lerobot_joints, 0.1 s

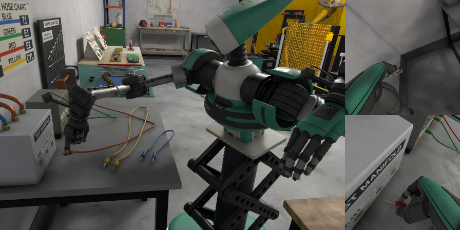R joints 83 27 -65 74 47 -108 148, 648 -189 53, 33 23 -91, -24 -92 -32, 2, tips 16 35 124, 16 60 125, 6 45 62, -10 43 56, -22 42 51. L joints 135 132 -73 143 102 -96 12, 261 402 232, 0 0 -100, -100 0 0, 96, tips 15 12 123, 21 -106 124, 4 -106 125, -13 -107 122, -28 -104 102. Torso joints 177. Base. Camera 766 650 520, -51 -78 -38, -85 53 5
{"right_j1.pos": 83.4, "right_j2.pos": 26.7, "right_j3.pos": -64.9, "right_j4.pos": 73.9, "right_j5.pos": 47.0, "right_j6.pos": -108.2, "right_j7.pos": 147.7, "right_grip.pos": 2, "right_thumb_x.pos": 16.4, "right_thumb_y.pos": 35.4, "right_thumb_z.pos": 123.8, "right_index_x.pos": 15.6, "right_index_y.pos": 59.9, "right_index_z.pos": 125.3, "right_middle_x.pos": 6.3, "right_middle_y.pos": 45.2, "right_middle_z.pos": 62.0, "right_ring_x.pos": -9.7, "right_ring_y.pos": 42.5, "right_ring_z.pos": 56.1, "right_little_x.pos": -21.6, "right_little_y.pos": 41.8, "right_little_z.pos": 50.9, "left_j1.pos": 134.6, "left_j2.pos": 131.6, "left_j3.pos": -73.4, "left_j4.pos": 143.0, "left_j5.pos": 102.4, "left_j6.pos": -95.5, "left_j7.pos": 12.4, "left_grip.pos": 100, "left_thumb_x.pos": 15.0, "left_thumb_y.pos": 12.0, "left_thumb_z.pos": 123.1, "left_index_x.pos": 21.1, "left_index_y.pos": -105.7, "left_index_z.pos": 124.2, "left_middle_x.pos": 4.0, "left_middle_y.pos": -106.2, "left_middle_z.pos": 125.3, "left_ring_x.pos": -12.6, "left_ring_y.pos": -106.9, "left_ring_z.pos": 121.5, "left_little_x.pos": -28.1, "left_little_y.pos": -104.4, "left_little_z.pos": 102.2, "t1.pos": 176.9, "forward.pos": 0.0, "left.pos": 0.0, "turn_left.pos": 0.0}

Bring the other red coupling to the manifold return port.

{"right_j1.pos": 83.1, "right_j2.pos": 25.8, "right_j3.pos": -63.1, "right_j4.pos": 71.6, "right_j5.pos": 47.8, "right_j6.pos": -108.5, "right_j7.pos": 150.6, "right_grip.pos": 0, "right_thumb_x.pos": 19.3, "right_thumb_y.pos": 46.0, "right_thumb_z.pos": 120.3, "right_index_x.pos": 17.6, "right_index_y.pos": 47.9, "right_index_z.pos": 121.3, "right_middle_x.pos": 6.3, "right_middle_y.pos": 45.4, "right_middle_z.pos": 62.1, "right_ring_x.pos": -9.8, "right_ring_y.pos": 42.7, "right_ring_z.pos": 55.8, "right_little_x.pos": -21.3, "right_little_y.pos": 41.8, "right_little_z.pos": 50.9, "left_j1.pos": 134.6, "left_j2.pos": 131.6, "left_j3.pos": -73.4, "left_j4.pos": 143.0, "left_j5.pos": 102.4, "left_j6.pos": -95.5, "left_j7.pos": 12.5, "left_grip.pos": 100, "left_thumb_x.pos": 15.0, "left_thumb_y.pos": 12.0, "left_thumb_z.pos": 123.1, "left_index_x.pos": 21.1, "left_index_y.pos": -105.6, "left_index_z.pos": 124.2, "left_middle_x.pos": 4.0, "left_middle_y.pos": -106.2, "left_middle_z.pos": 125.3, "left_ring_x.pos": -12.6, "left_ring_y.pos": -106.9, "left_ring_z.pos": 121.5, "left_little_x.pos": -28.1, "left_little_y.pos": -104.4, "left_little_z.pos": 102.2, "t1.pos": 176.9, "forward.pos": 0.0, "left.pos": 0.0, "turn_left.pos": 0.0}
